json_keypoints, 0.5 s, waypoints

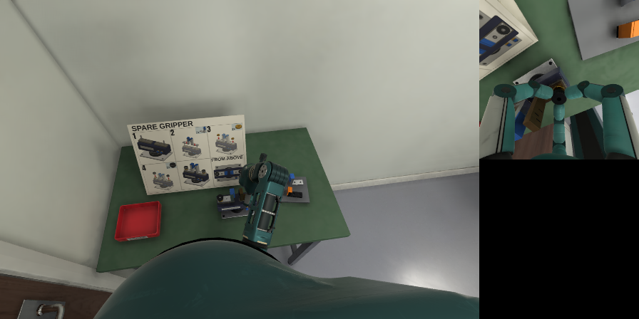R 422 -185 98, 0 0 -100, -95 -32 0, 22, tips 0 -20 136, 16 9 137, -16 9 137. Base. Camera 98 -23 845, 54 -18 -82, -32 -95 0
{"arm": {"points": [422.3, -184.6, 217.6, 442.3, -178.0, 97.7, 402.5, -191.4, 97.6], "thumb": [0.0, -19.9, 136.2], "index": [16.4, 9.5, 136.8], "middle": [-16.4, 9.5, 136.6]}, "base": [0.0, 0.0, 0.000]}

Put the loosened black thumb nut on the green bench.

{"arm": {"points": [422.2, -184.9, 220.8, 433.6, -181.2, 100.8, 411.1, -188.8, 100.8], "thumb": [0.0, -13.3, 132.9], "index": [7.4, 3.9, 130.5], "middle": [-7.8, 4.7, 130.9]}, "base": [0.0, 0.0, 0.001]}
